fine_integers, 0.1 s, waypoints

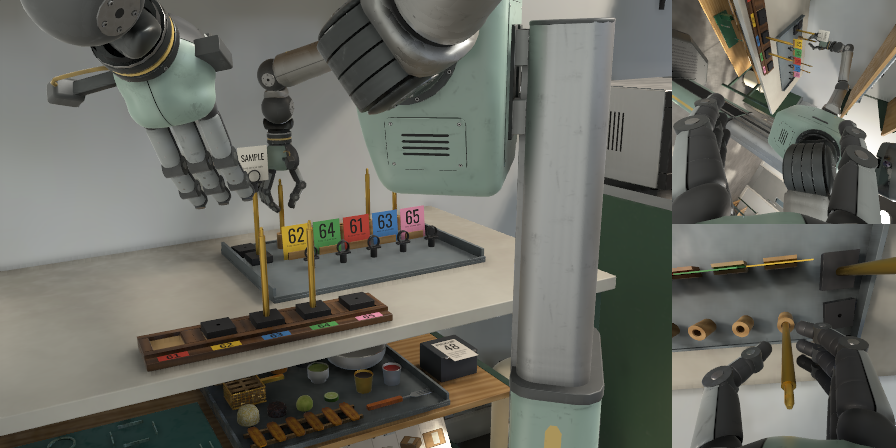R 542 -581 123, 0 0 -100, 74 68 0, 28, tips 0 -23 145, 23 22 146, 0 22 147, -23 22 146. L 205 365 450, 11 -87 -47, 24 -44 87, 126, tips 0 76 145, 23 -74 147, 0 -74 147, -23 -74 147. Base. Camera -114 959 527, 31 -91 -27, -95 -31 -3
54221,-58051,12254,12615,28760,39,2786,0,-2346,14458,2303,2211,14644,0,2210,14682,-2303,2184,14649,20541,36541,45029,20391,3153,-375,12610,0,7572,14488,2303,-7403,14656,0,-7403,14656,-2303,-7402,14656,0,0,0

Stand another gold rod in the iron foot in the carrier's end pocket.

54438,-57992,12257,12740,28686,37,2862,0,-2393,14470,2303,2249,14654,0,2214,14665,-2303,2222,14659,20482,36533,45043,20502,3195,-344,12610,0,7574,14486,2303,-7410,14652,0,-7410,14652,-2303,-7410,14652,22,-10,-2
